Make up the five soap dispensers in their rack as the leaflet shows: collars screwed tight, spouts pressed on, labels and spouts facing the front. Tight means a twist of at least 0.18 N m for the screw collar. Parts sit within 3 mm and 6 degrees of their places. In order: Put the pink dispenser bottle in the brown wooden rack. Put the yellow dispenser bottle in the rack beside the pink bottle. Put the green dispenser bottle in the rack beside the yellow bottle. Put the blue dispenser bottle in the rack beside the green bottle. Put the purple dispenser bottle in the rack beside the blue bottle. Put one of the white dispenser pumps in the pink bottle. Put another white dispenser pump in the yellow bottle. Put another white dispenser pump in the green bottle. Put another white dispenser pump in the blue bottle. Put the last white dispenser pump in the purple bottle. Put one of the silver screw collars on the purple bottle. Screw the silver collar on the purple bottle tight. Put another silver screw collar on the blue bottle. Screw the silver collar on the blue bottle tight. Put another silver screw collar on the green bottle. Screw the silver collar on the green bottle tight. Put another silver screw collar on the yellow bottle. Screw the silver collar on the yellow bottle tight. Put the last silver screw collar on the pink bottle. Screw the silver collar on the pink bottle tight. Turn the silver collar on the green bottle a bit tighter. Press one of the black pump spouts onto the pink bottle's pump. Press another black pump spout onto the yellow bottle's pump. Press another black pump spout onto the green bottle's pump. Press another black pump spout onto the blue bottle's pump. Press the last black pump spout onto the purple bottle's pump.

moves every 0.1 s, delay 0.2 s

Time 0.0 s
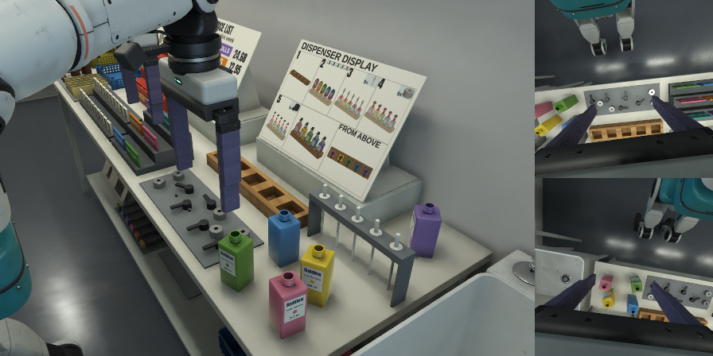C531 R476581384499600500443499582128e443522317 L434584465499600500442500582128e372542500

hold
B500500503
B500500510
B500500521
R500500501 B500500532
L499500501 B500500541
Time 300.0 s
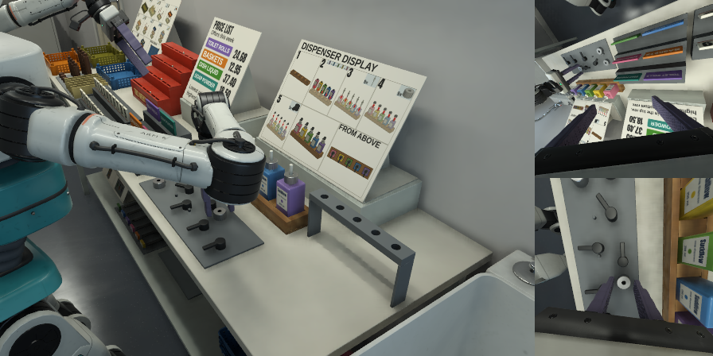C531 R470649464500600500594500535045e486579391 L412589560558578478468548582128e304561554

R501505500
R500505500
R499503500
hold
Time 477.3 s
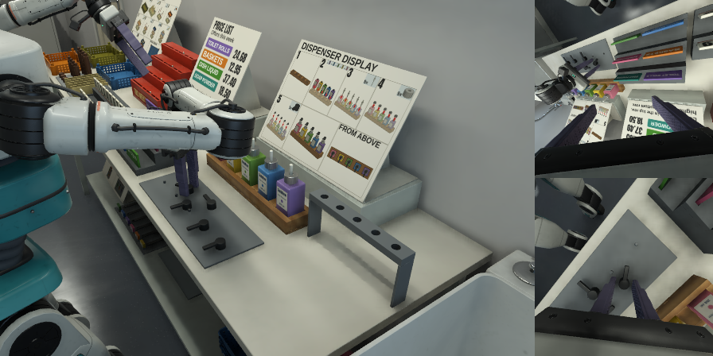C531 R447651493499600501540499592037e481579426 L412589560558578478468548582128e303560554

hold
hold
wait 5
R500493500
R500485500
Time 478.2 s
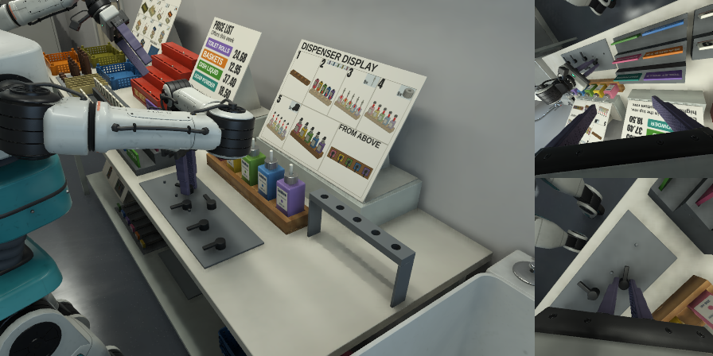C531 R447651493499600501540499592023e481579426 L412589560558578478468548582128e303560554

R501476502500499500500
R502469505499496500500
R504468512499490500500
R506471519500485500500
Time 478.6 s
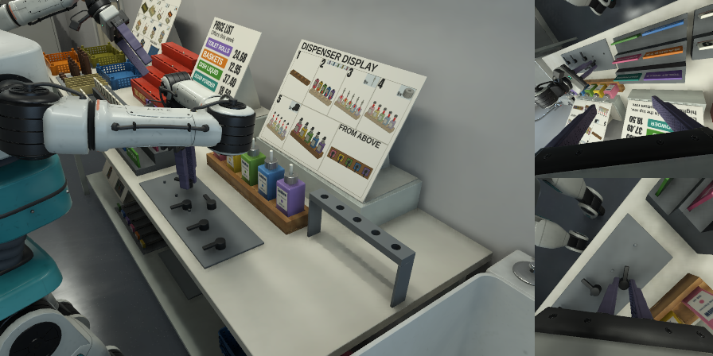C531 R447643493499600501539499592023e482574427 L412589560558578478468548582128e303560554

R507473523500482500500
R507474524500481499500
R506475524500482499500
R506475524500482500500
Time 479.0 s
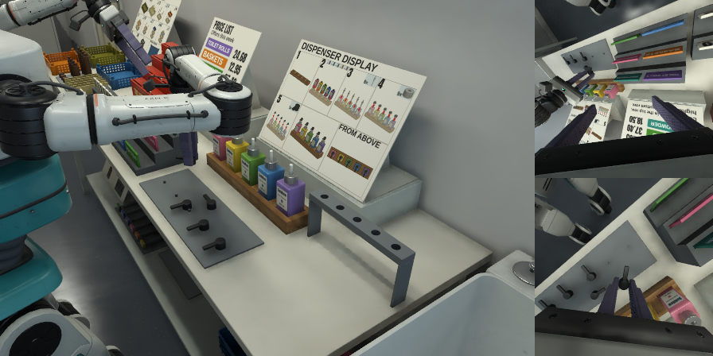C531 R450629503499600500512500599023e479568435 L412589560558578478467548582128e303560554

R507475524501482500500
R508475524501482500500
R509476524500481499500
R511477524500481499500
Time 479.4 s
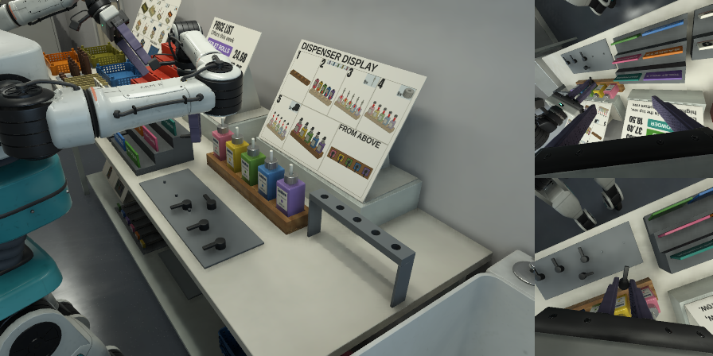C531 R453619513499600500488500599023e475562443 L412589560558578478467548582128e303560554

R517482525501482499500
R523489525501483500500
R526496523500485500500
R524501519501488499500
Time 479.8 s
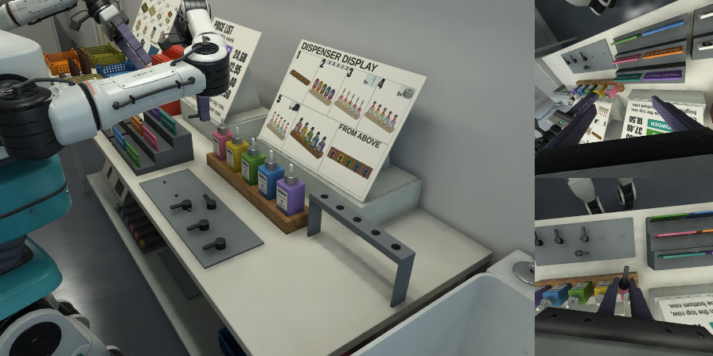C531 R459610524499600500461500592023e467556452 L412589560558578478467548582128e303560554

R516506511501493498500
R508509504501496499500
R503507501
hold
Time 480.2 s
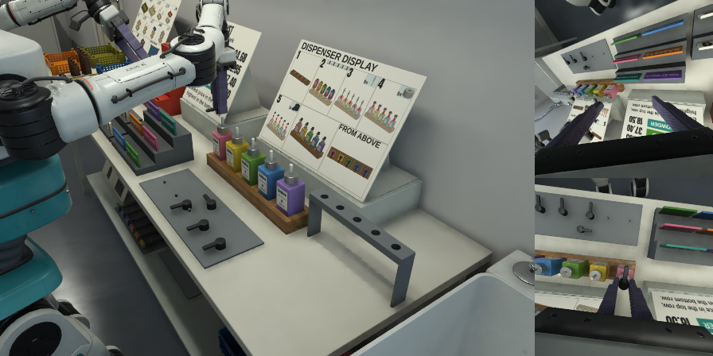C531 R467611531499600500447500585023e463556456 L412589560558578478467548582128e303560554

hold
hold
R499501501
R499502501
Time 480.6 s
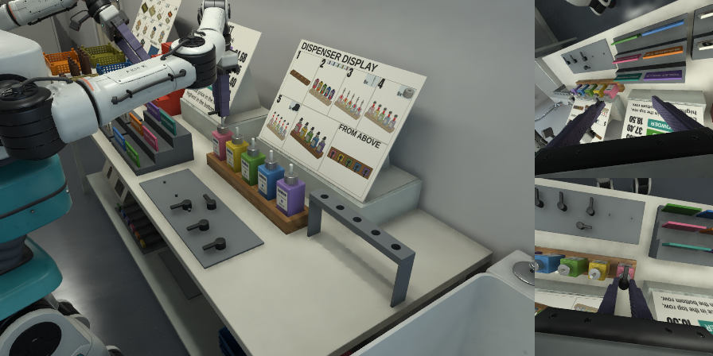C531 R468612531499600500446499584023e463556456 L412589560558578478468548582128e303560554

R499503501
R500504501
R500504501
R500504500
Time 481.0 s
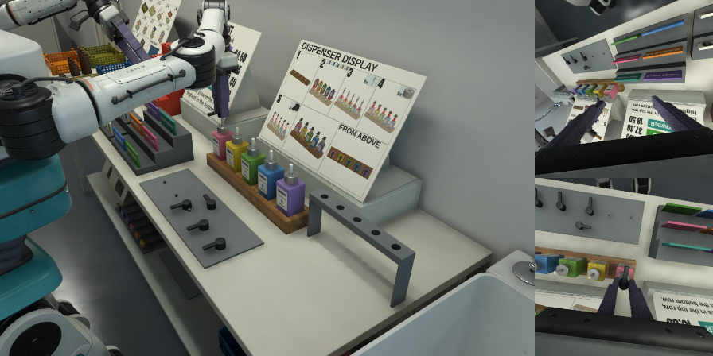C531 R467613531499600500446500584023e463557456 L412589560558578478468548582128e303560554

R500504500
R500504500
R500504500
R500504500
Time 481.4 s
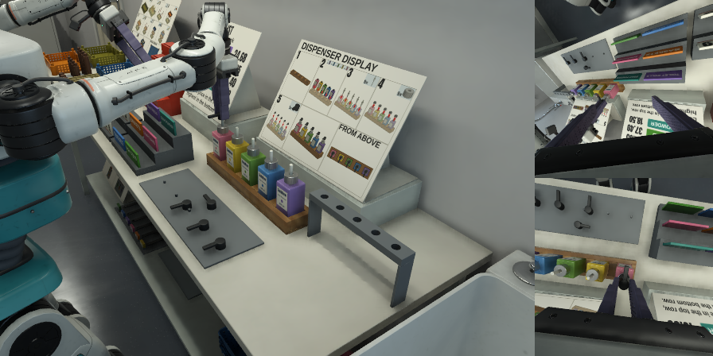C531 R467615531499600500446500584023e463558456 L412589560558578478468548582128e303560554

R500504500
R500504500
R500500500
hold
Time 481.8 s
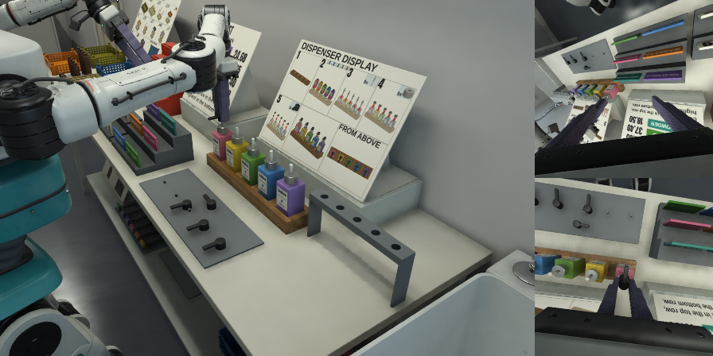C531 R467616531499600500446499584023e463558456 L412589559558578478468548582128e303560554

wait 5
R500501500
R500504500
R500507500
R500509500
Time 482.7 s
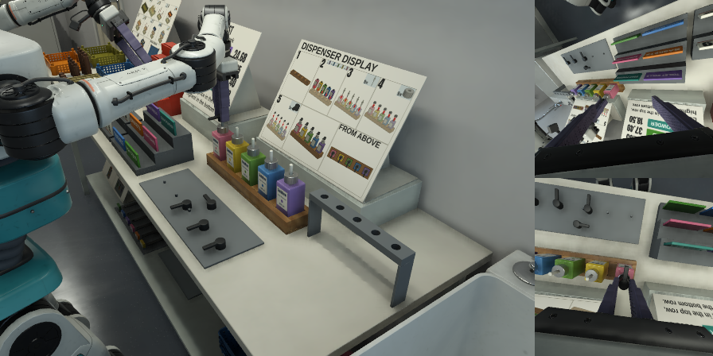C531 R467616531499600500446499584023e463558456 L412589559558578478468548582128e303560554

hold
hold
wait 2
R499508499
hold
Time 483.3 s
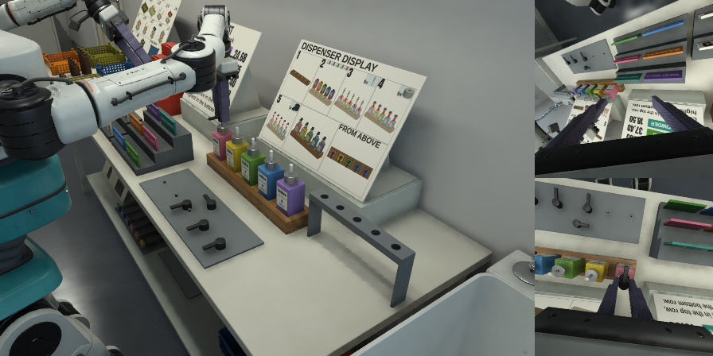C531 R467616531500600501446499584023e463559456 L411589559558578478468548582128e303560554

hold
R500503500
R499506500
R499505500
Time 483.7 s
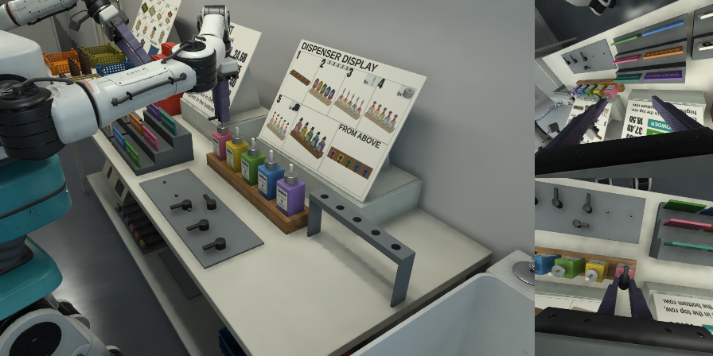C531 R467616531500600501446499584023e463559456 L411589559558578478468548582128e303560554

hold
hold
R499503499
R499502499
R500500500
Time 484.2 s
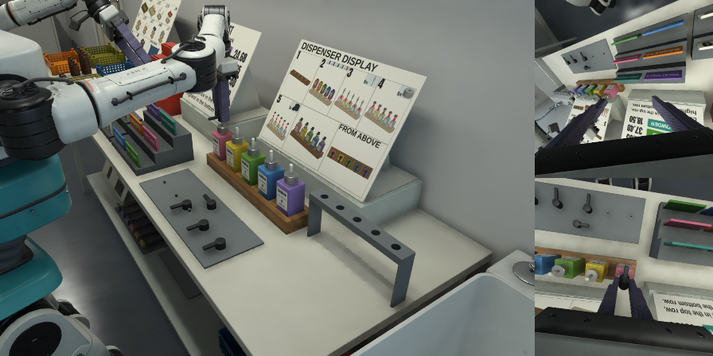C531 R467616531500600501446499584023e463558456 L412589560558578478468548582128e303560554

R500499500
hold
hold
hold
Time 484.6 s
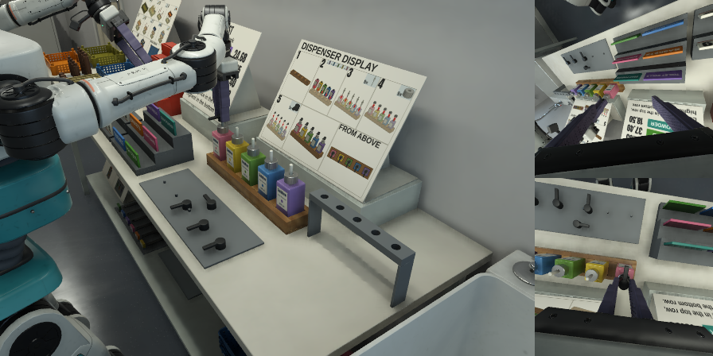C531 R467616531500600500446499584023e463558456 L412589560558578478468548582128e303560554

R500498500
hold
R499497500
hold
hold
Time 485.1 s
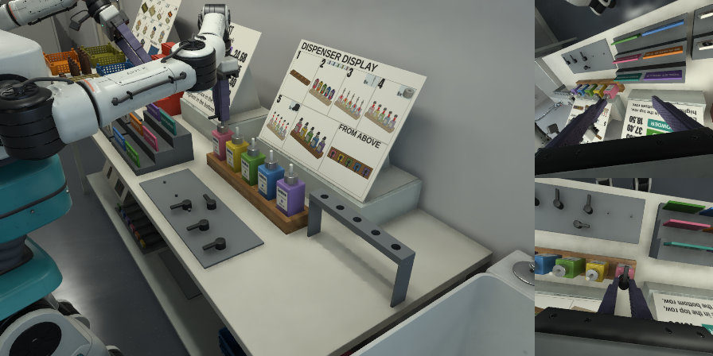C531 R467615531500600500446500584023e463558456 L412589560558578478468548582128e303560554

R500499499
hold
R500500500
hold
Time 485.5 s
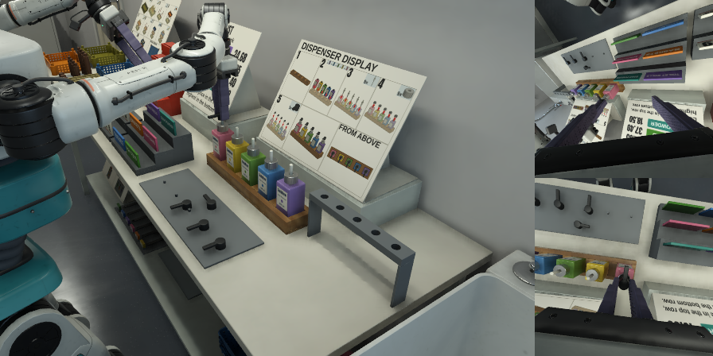C531 R467615531500600500446499584023e463558456 L412589560558578478468548582128e303560554

hold
R500501500
R500502499
R500502499
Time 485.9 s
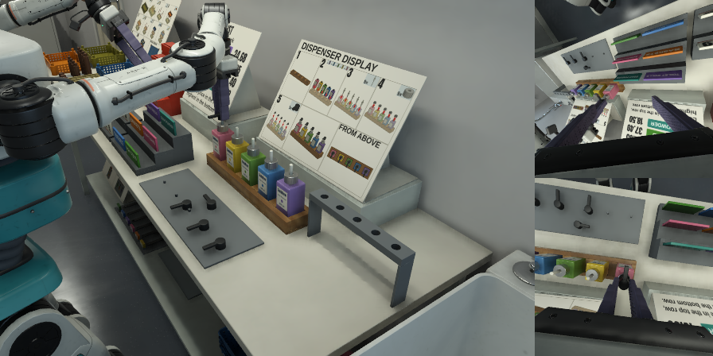C531 R467615531499600500446500584023e463558456 L412589560558578478468548582128e303560554

R500502500
R500502500
R500502500
hold
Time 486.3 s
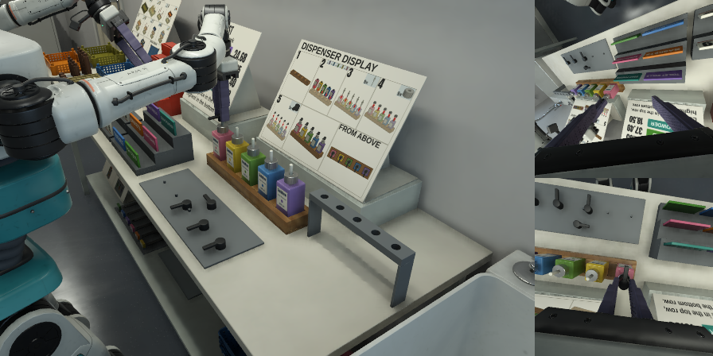C531 R467616531499600500446499584023e463558456 L412589560558578478468548582128e303560554

hold
R500501500500500500515
hold
hold
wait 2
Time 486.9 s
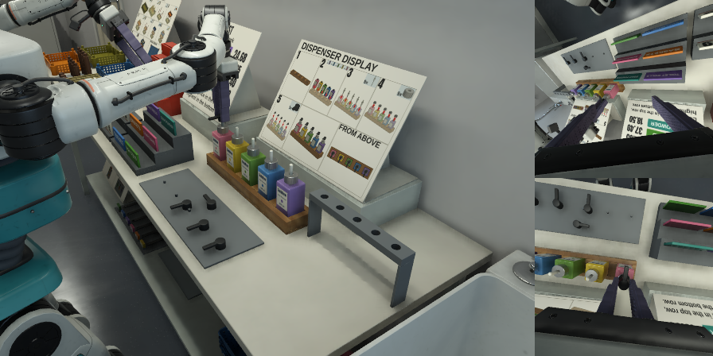C531 R467617531499600500446499584038e463559456 L412589560558578478468548582128e303560554

hold
R500493500
R499486499
R496481492
R494481483
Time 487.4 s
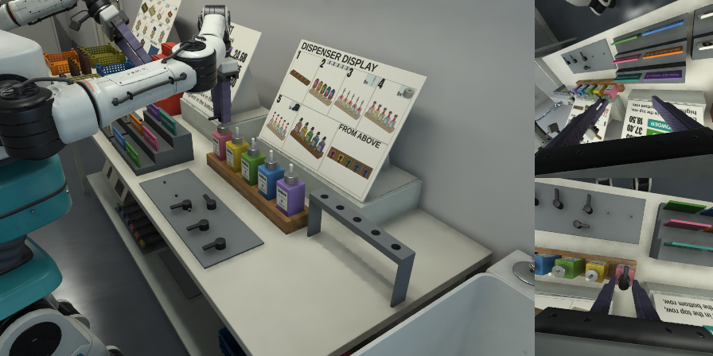C531 R467615531499600500446499584038e463557456 L412589560558578478468548582128e303560554

R490489473500501500500
R487499466
R486506463499501501500
R487509463499502501500
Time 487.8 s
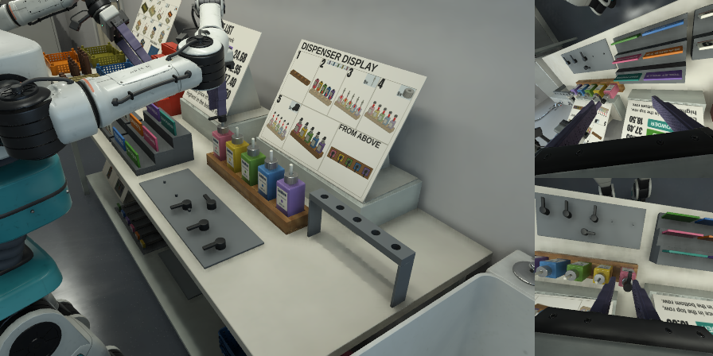C531 R464609522500600501447499585038e472556446 L412589560558578477468548582128e303560554

R487513464
R488516466499501501500
R489520468
R490523469499501501500
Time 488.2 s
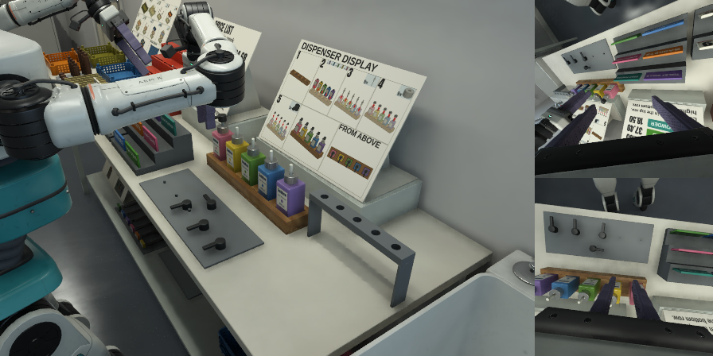C531 R458613506500600501449499586038e480560433 L412589560558578477468548582128e303560554

R490523469
R491523469499501501500
R491523468499502501500
R491523468
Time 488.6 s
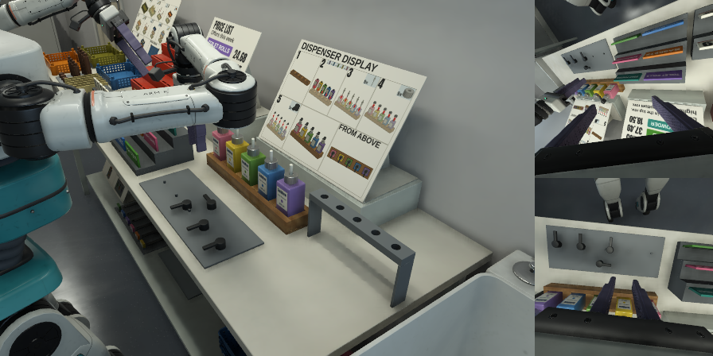C531 R454623492500600501450499586038e485566422 L412589560558578477468548582128e303560554

R491523470
R492525473499501500500
R494528482
R497528491500501500500
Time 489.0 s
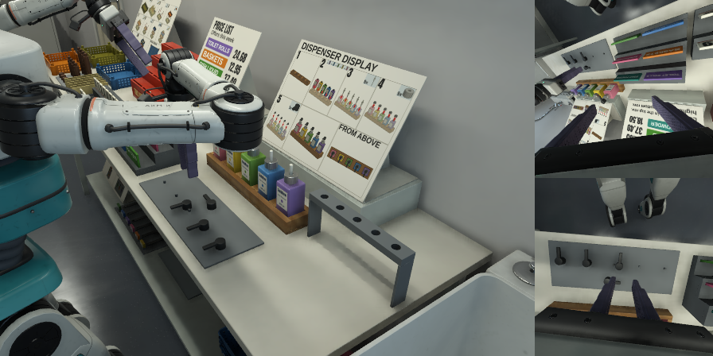C531 R449635477499600500452500588038e487571412 L412589560558578477468548582128e303560554

R499522497
R500514499
R500506500
hold
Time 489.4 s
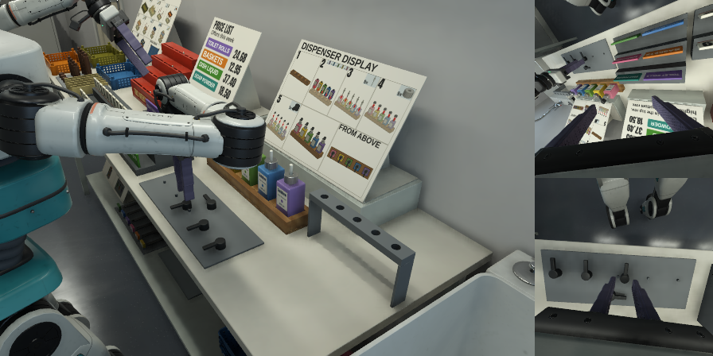C531 R449644475500600500453500588038e486575410 L412589560558578478468548582128e303560554

R500500501
R500500500
hold
R500502500
R499504500500500500503
R499506500
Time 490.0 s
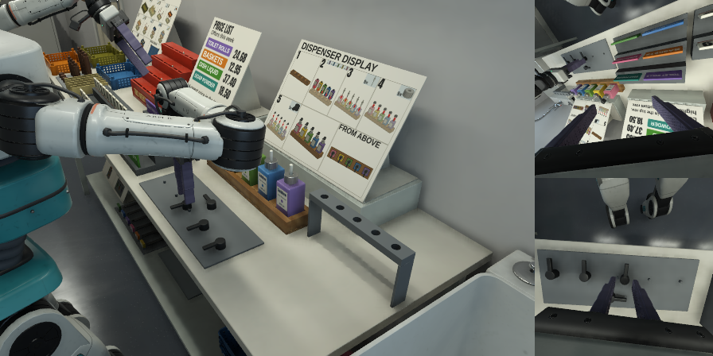C531 R448645475499600500452500588038e486576410 L412589560558578478468548582128e303560554

R499506501500499500500
R499505501
R499505500500499501495
R500505499
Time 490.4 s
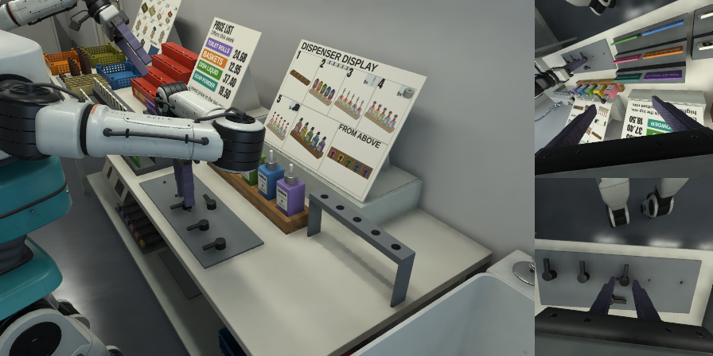C531 R448647475499600500452500588041e486577410 L412589560558578478468548582128e303560554

R500505499
R500503500500500500505
R500501501
hold
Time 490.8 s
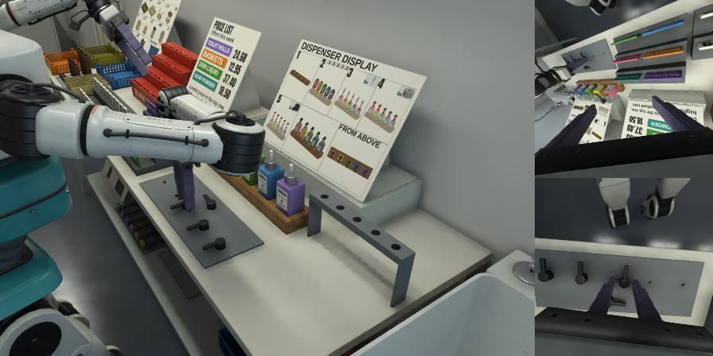C531 R448650475499600500451499587037e486578410 L412589560558578478468548582128e303560554

hold
hold
hold
R500500500500500500464
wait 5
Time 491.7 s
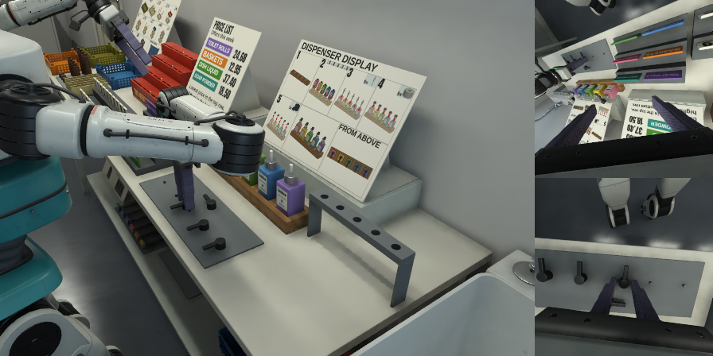C531 R448650475499600500451499587023e486578410 L412589560558578478468548582128e303560554

hold
hold
R500493500
R500485500
R501475501
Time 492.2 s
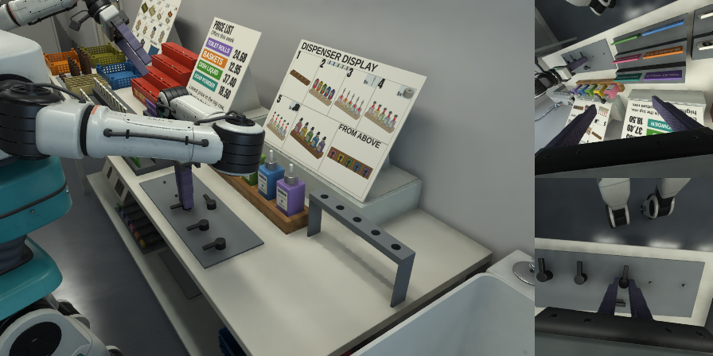C531 R448649475499600500451499587023e486577410 L412589560558578478468548582128e303560554

R503469504
R507469512500499500500
R512472520
R515473524
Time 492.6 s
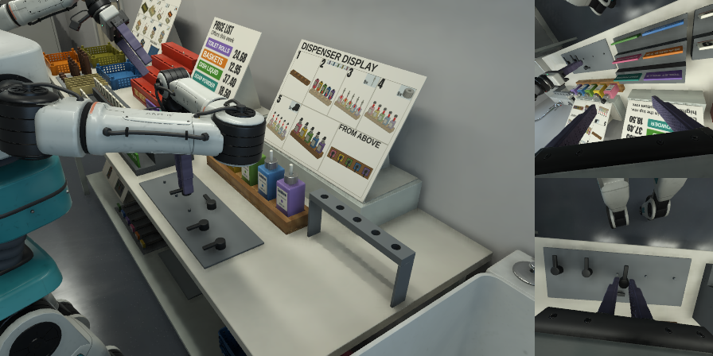C531 R450636477499600501451499587023e487572411 L412589559558578478468548582128e303560554

R516474525500499499500
R515474526
R515474526
R516474525501499500500
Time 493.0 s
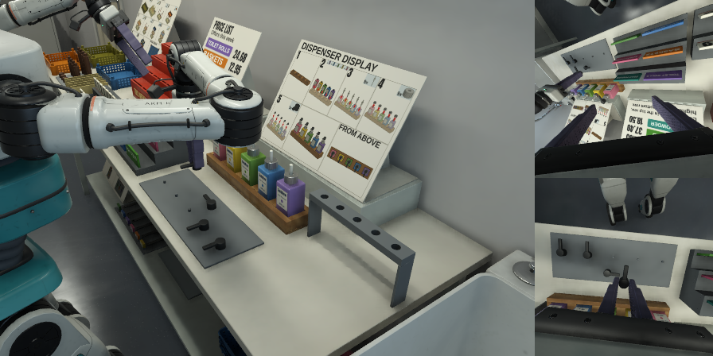C531 R456624489499600500450499586023e485567419 L412589560558578478467548582128e303560554

R516475525
R516476526500499499500
R518477527
R522482527501499499500
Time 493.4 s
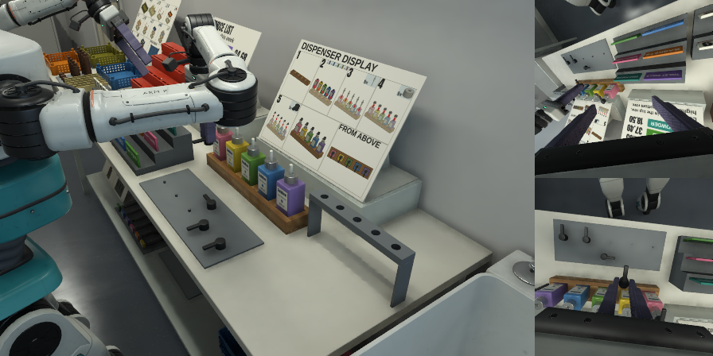C531 R464612501499600500448499586023e482561428 L412589560558578478467548582128e303560554

R526489525501499499500
R527496522
R525501519
R516507511
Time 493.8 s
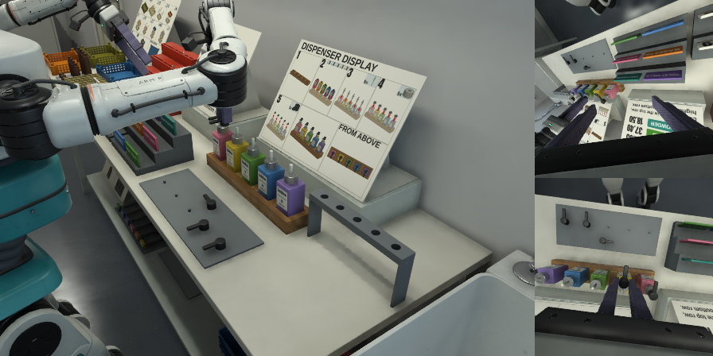C531 R474607511499600500448499585023e478557437 L412589560558578478467548582128e303560554

R506510504501499499500
R502507501
hold
hold
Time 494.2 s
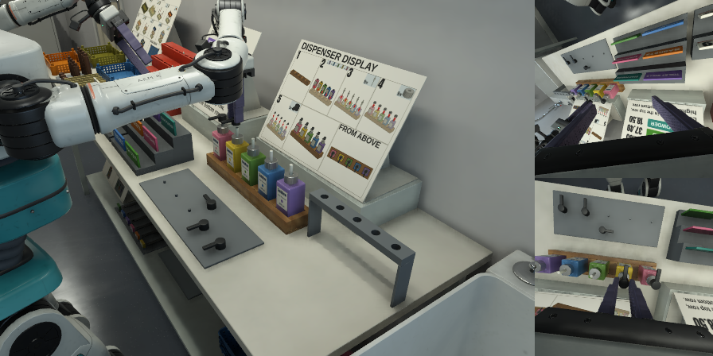C531 R478610514500600501447499585023e477558439 L412589560558578478468548582128e303560554

hold
R500501500
R500502500
R500504499499501500500
R501504499
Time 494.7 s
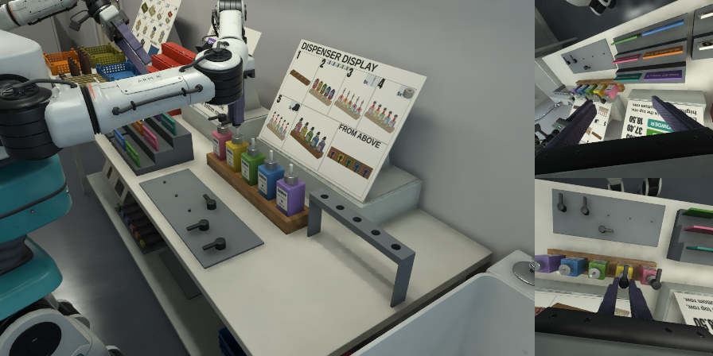C531 R478611514500600501447499585023e477558439 L412589560558578478468548582128e303560554

R501504500
R500504500
R500504500
R500504500
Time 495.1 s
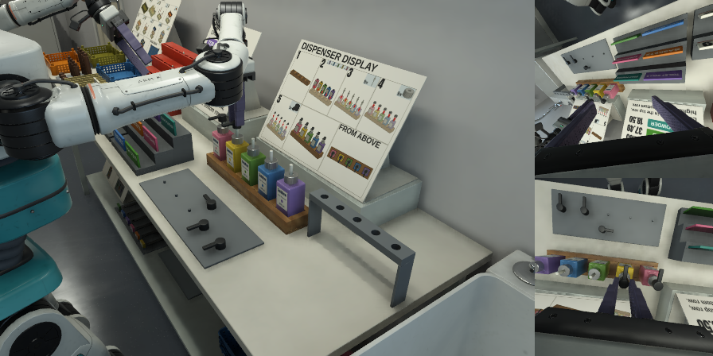C531 R479612514500600500447500585023e477559440 L412589560558578478468548582128e303560554

R500505500
R500504500
R500504500
R500504500
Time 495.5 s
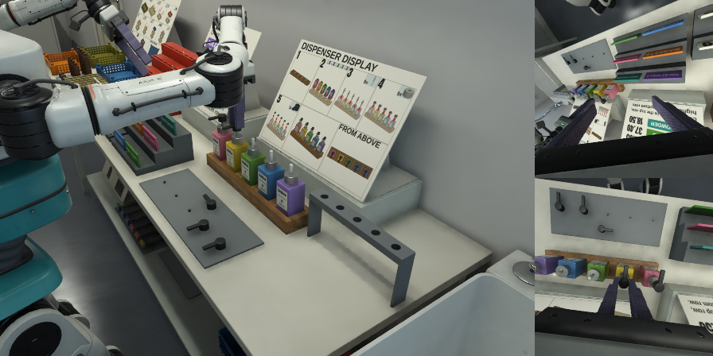C531 R479614514500600500447500585023e477560439 L412589560558578478468548582128e303560554

R501505499
R500500500
hold
hold
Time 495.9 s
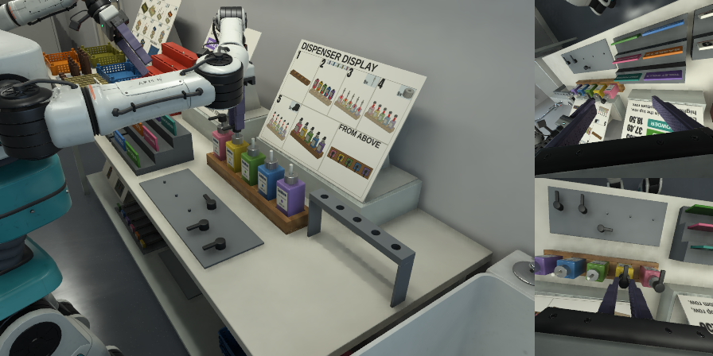C531 R479615514500600500447499585023e477560439 L412589560558578478468548582128e303560554

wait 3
R501501499
R501503499
R500506499
R500508499
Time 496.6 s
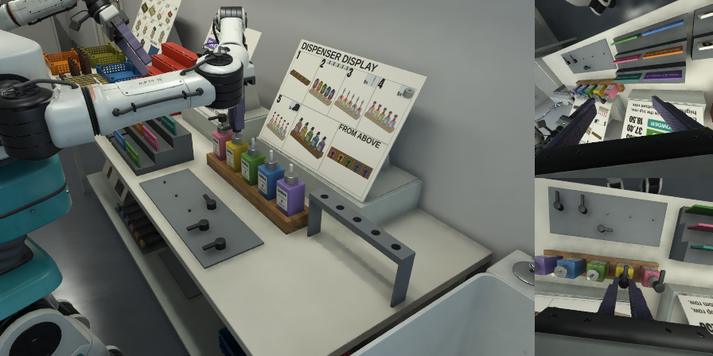C531 R479615514499600501447499585023e477560439 L411589560558578478468548582128e303560554

hold
hold
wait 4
R501502500
R501503499
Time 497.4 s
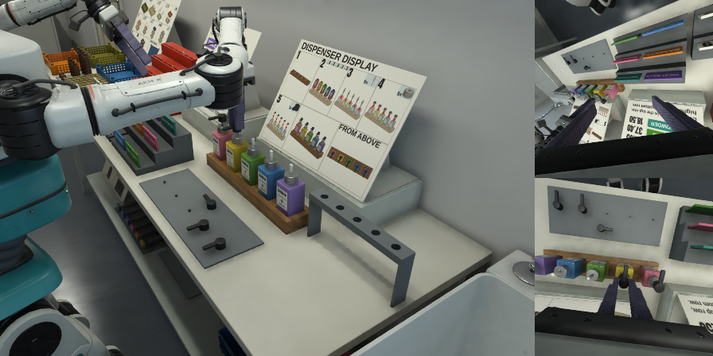C531 R479615514500600501447499585023e477560439 L411589559558578478468548582128e303560554

R500502499
R500500499
R500498499
R500497500
